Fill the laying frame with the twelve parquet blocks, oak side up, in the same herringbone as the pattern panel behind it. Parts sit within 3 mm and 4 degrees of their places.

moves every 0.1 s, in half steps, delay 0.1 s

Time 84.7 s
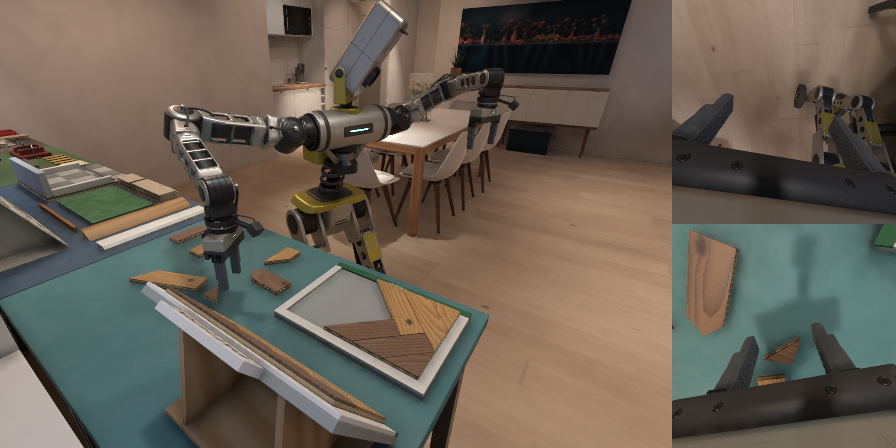C526 R430618415500600496488496401062e397537475 L621573550500600500418500443110e606532620

R383498546504514499500
R383496546504512499500
R387496545504508501500
R405498542502504501500
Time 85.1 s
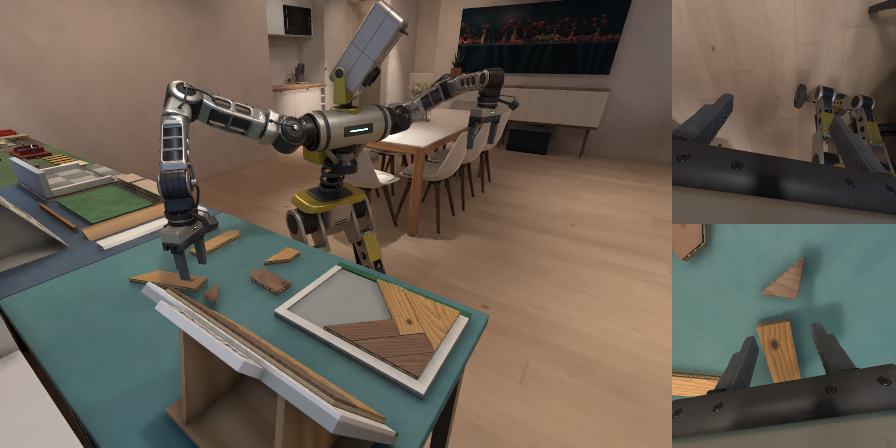C526 R405617425501600499478499402062e395526487 L621573550500600500418500443110e606532619

R427500535502502501500
R454500524
R478500510
R495500503
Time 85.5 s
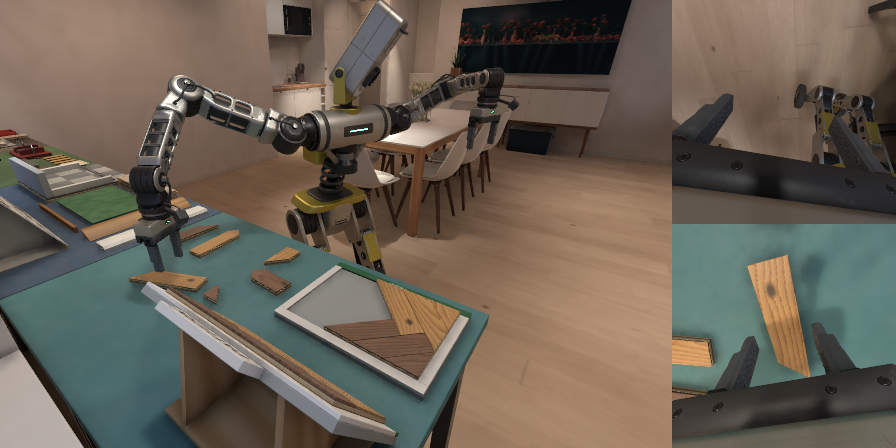C526 R389617432501600500476500403062e394524494 L621573550500600500418500443110e606532619

hold
hold
R498524499
R497548497
R496554499
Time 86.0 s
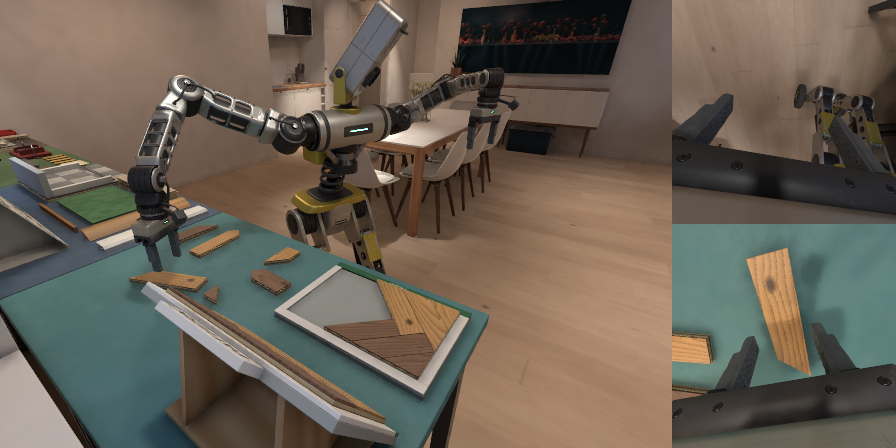C526 R388619433500600500476500403062e393525493 L621573550500600500418500443110e606532619

R495546503
R497532503
R498522499
R498510499
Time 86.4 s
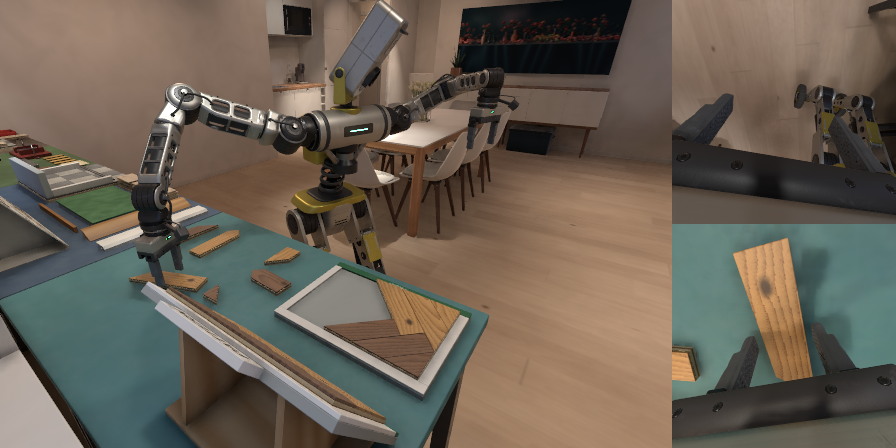C526 R388629433500600500476500403062e393529489 L621573550500600500418500443110e606532619

R500504500
hold
hold
R506502502
R510502503
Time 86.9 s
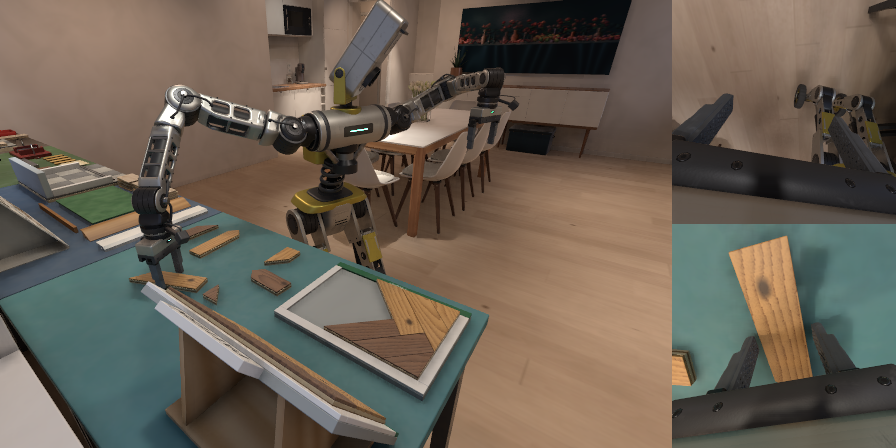C526 R388630433500600500476500403062e393530489 L621573550500600500418500443110e606532619

hold
hold
R500500500500502500500
hold
